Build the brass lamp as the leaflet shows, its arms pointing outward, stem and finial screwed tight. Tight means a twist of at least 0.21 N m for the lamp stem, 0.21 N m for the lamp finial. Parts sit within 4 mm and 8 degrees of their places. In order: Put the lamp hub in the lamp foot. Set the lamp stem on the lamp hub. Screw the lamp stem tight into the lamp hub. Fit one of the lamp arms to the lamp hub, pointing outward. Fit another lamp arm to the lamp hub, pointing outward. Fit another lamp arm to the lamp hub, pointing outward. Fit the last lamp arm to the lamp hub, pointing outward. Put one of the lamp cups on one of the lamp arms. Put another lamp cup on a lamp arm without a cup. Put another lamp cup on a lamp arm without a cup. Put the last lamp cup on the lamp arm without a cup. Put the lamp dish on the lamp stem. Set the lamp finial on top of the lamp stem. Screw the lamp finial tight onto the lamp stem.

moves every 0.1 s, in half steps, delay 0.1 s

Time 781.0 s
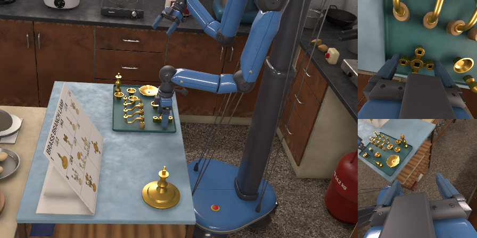C534 R503726783450567445426500567094e586714763 L516777654500600500484500599094e596714650

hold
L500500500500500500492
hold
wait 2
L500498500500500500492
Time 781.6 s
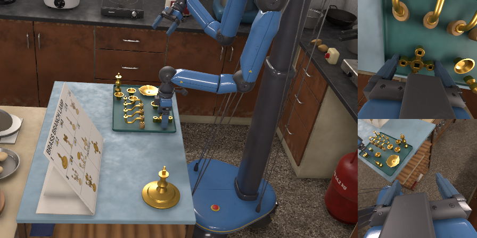C534 R504726783450567445426500567094e586714763 L516778654500600500484500599090e596714650

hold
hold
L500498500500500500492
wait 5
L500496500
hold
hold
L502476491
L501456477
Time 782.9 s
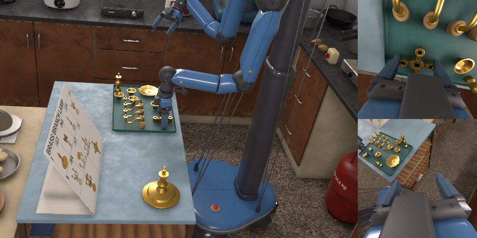C534 R503726783450567445426500567094e586714763 L516777653500600500484500599088e595714650

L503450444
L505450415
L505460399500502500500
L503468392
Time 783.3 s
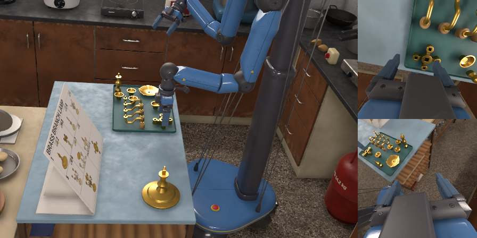C534 R504726783450567445426500567094e586714763 L516766639499600501485499599089e596714649

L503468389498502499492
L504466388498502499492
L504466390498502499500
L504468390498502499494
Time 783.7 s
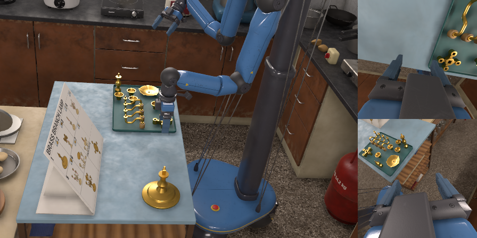C534 R503726783450567445426500567094e586714763 L517759615499600501486499599072e591714645

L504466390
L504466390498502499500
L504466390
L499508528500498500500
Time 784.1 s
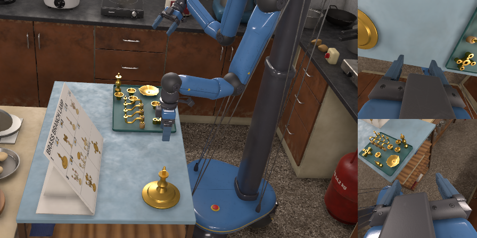C534 R504726783450567445426500567094e586714763 L518751591500600501488499599070e583711636

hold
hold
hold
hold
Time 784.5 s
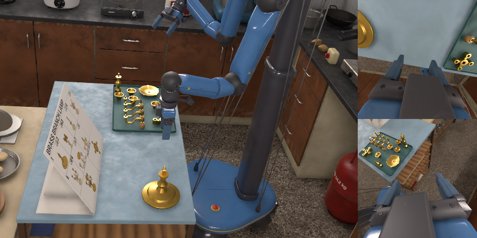C534 R504726784450567445426500567094e586714763 L518753598500600501487499599070e584712638

L499508523
L498510551
L496512578
L498514598500500500524
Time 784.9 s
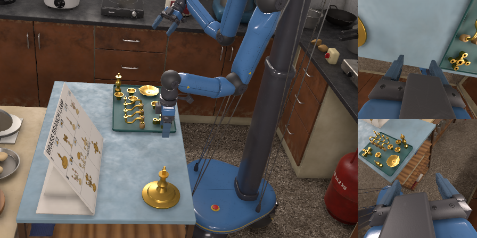C534 R503726783450567445426500567094e586714763 L517755605500600501487499599070e586713640

L498516607500498500500
L497516605
L495518604
L497520602500498500500
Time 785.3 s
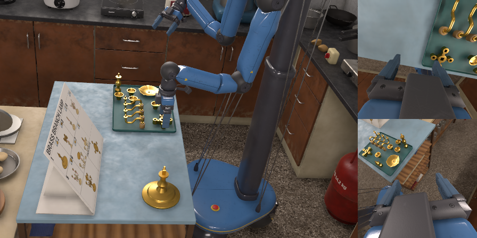C534 R504726784450567445426500567094e586714763 L516758628500600500486500599094e592714646

L496522594
L497526584
L499530560
L498530533
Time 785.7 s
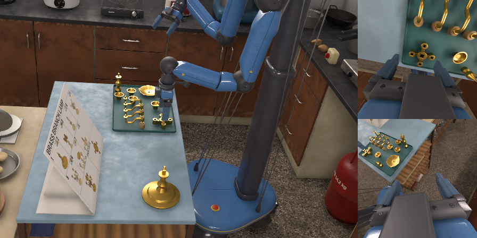C534 R504726783450567445426500567094e586714763 L516763648500600499485501599094e595714649

L500520513
L500506503
L500500500
hold
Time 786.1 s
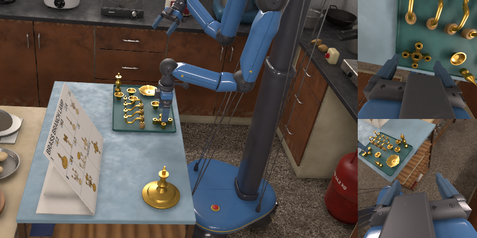C534 R504726783450567445426500567094e586714763 L516767650500600500485500599094e595714650

L500502500
L500514500500498500500
L500526497
L500532497
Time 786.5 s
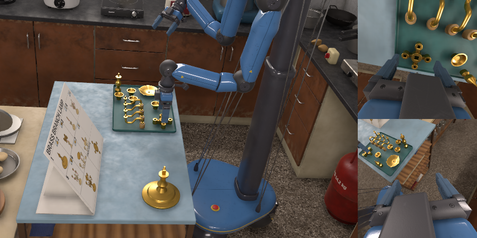C534 R504726783450567445426500567094e586714763 L516769650500600500484500599094e595714650

L501534498
L501532498
L500524500
L500512500502500501500
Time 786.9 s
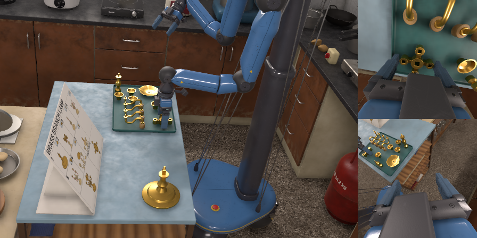C534 R504726783450567445426500567094e586714763 L516776650500600500484500599094e596714650

L500504500
hold
L500500500500500500492
hold
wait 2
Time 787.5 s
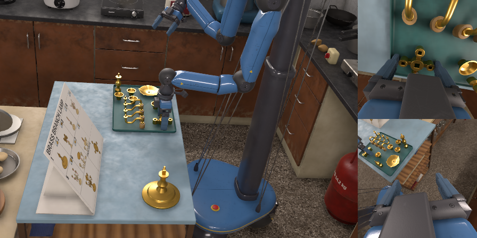C534 R504726783450567445426500567094e586714763 L516778650500600501484499599094e596714650

L500498500500500500492
hold
hold
hold
L501476490
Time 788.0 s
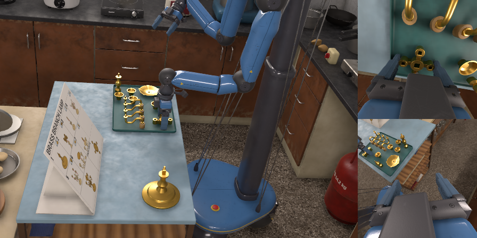C534 R504726783450567445426500567094e586714763 L516778650500600501484499599088e596714650

L501452472
L502446439
L504448406500502500500
L504452388
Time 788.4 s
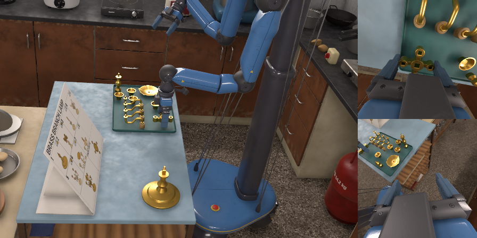C534 R503726783450567445426500567094e586714763 L516770643500600501484499599088e596714649

L504458382498502499500
L504460382
L504460382498502499500
L505460383
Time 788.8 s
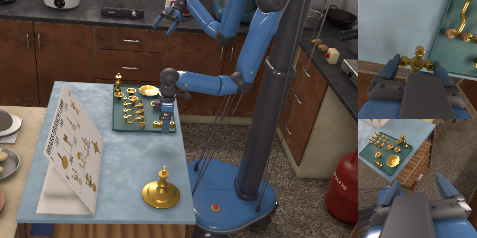C534 R504726783450567445426500567094e586714763 L517761618500600501486499599088e591714645

L505460383497502500500
L504458382497502500500
L504458382498502499500
L504458382
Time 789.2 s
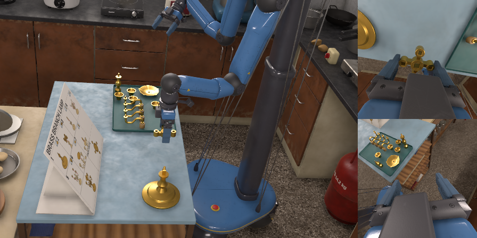C534 R503726783450567445426500567094e586714763 L518752592500600501487499599088e582711635

L504458382497502500500
L502458384
L504460385500502500500
L504464390500502500500
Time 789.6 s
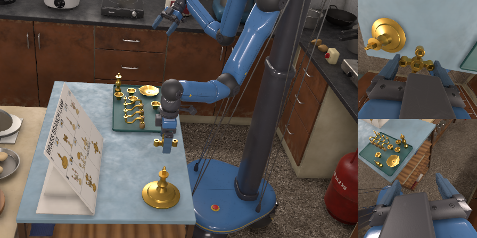C534 R503726783450567445426500567094e586714763 L518744566500600500489500599088e574705620

L504472403
L502492430
L501510459497502500500
L500510484
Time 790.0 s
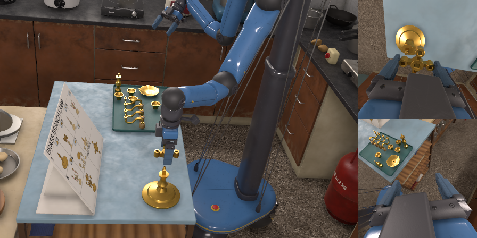C534 R503726783450567445426500567094e586714763 L519740545500600501490499599088e568696606

L500502497
L499498502500500500500
hold
hold
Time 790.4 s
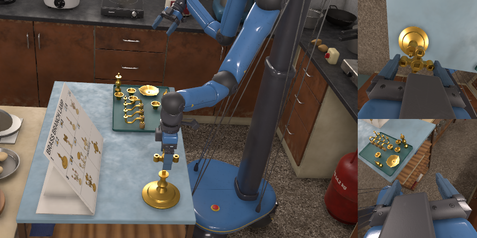C534 R503726783450567445426500567094e586714763 L519742543500600500490500600088e568695605

hold
L500498497
L501498493
L501498490
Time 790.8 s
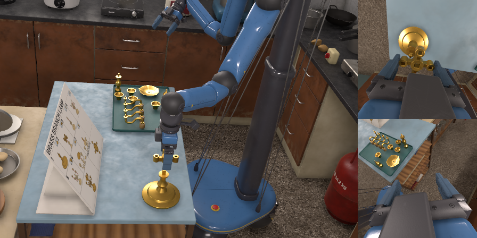C534 R503726783450567445426500567094e586714763 L519742543500600500490500600088e568695605

L498498490
L498500490
L501500490
L501500490
